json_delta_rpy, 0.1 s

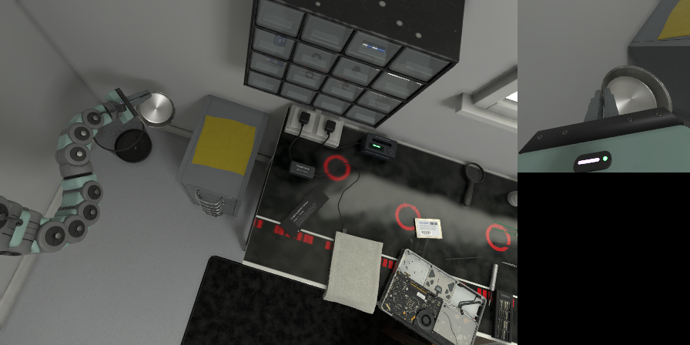R 590 -257 697, 64 -60 -48, -77 -48 -42, 7. Base. Camera -21 -520 1719, 25 -14 -96, -10 -99 12

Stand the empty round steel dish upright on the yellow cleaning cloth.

{"arm": {"position": {"x": -8.8, "y": -21.8, "z": 12.0}, "rotation": {"roll": -3.6, "pitch": 5.5, "yaw": -0.2}, "grip": 0.00}}
